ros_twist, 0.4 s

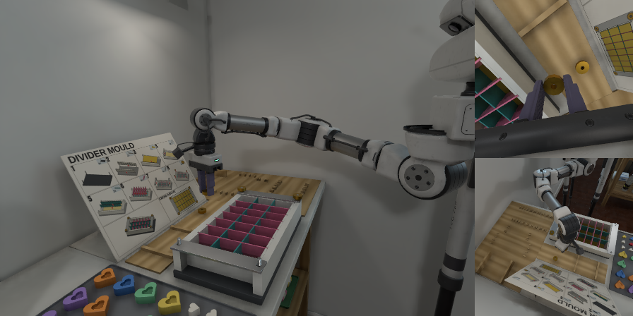R 820 58 106, 0 0 -100, 94 -35 0, 29. Base. Camera 401 711 397, 42 -88 -24, -91 -42 -3

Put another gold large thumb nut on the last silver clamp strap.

twist: {linear: {x: -0.010, y: 0.044, z: 0.038}, angular: {x: 0.00, y: 0.00, z: 0.68}}
gripper: {position: 0.024}
cmd_vel: {linear: {x: 0.000, y: 0.000}, angular: {z: 0.000}}
